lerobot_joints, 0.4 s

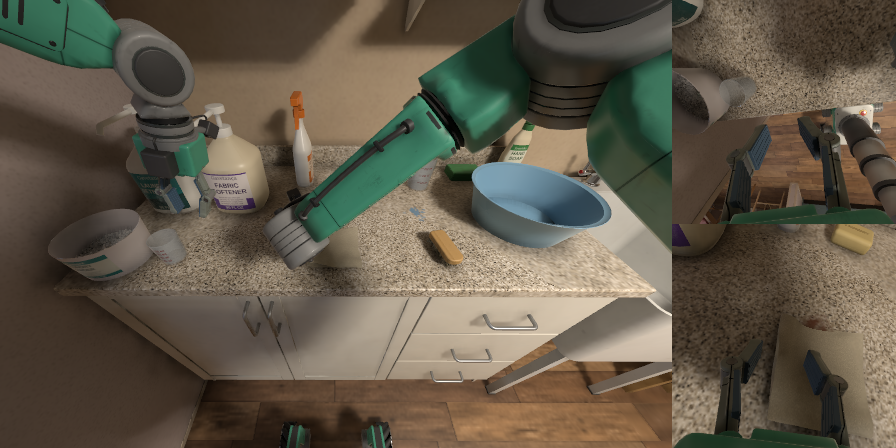R joints 118 -11 52 103 -117 -60 -55, 510 66 947, 69 3 -72, 4 -100 0, 50. L joints 151 20 29 111 -47 -64 47, 449 264 1086, 0 20 -98, 0 -98 -20, 34. Torso joints 328. Base. Head 0 42. Camera 128 3 1338, 74 0 -67, 0 -100 0
{"right_j1.pos": 118.2, "right_j2.pos": -11.0, "right_j3.pos": 52.4, "right_j4.pos": 102.6, "right_j5.pos": -116.9, "right_j6.pos": -60.4, "right_j7.pos": -55.3, "right_grip.pos": 43, "left_j1.pos": 150.9, "left_j2.pos": 19.8, "left_j3.pos": 29.2, "left_j4.pos": 111.5, "left_j5.pos": -46.9, "left_j6.pos": -64.0, "left_j7.pos": 46.7, "left_grip.pos": 30, "t1.pos": 327.6, "forward.pos": 0.0, "left.pos": 0.0, "turn_left.pos": 0.0, "pan.pos": 0.0, "tilt.pos": 42.0}

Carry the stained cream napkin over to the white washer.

{"right_j1.pos": 116.3, "right_j2.pos": -12.3, "right_j3.pos": 50.6, "right_j4.pos": 101.8, "right_j5.pos": -118.8, "right_j6.pos": -60.1, "right_j7.pos": -53.3, "right_grip.pos": 43, "left_j1.pos": 150.8, "left_j2.pos": 19.8, "left_j3.pos": 29.1, "left_j4.pos": 111.5, "left_j5.pos": -46.9, "left_j6.pos": -64.0, "left_j7.pos": 46.7, "left_grip.pos": 30, "t1.pos": 327.7, "forward.pos": 0.1, "left.pos": 0.0, "turn_left.pos": 0.0, "pan.pos": 0.0, "tilt.pos": 42.0}
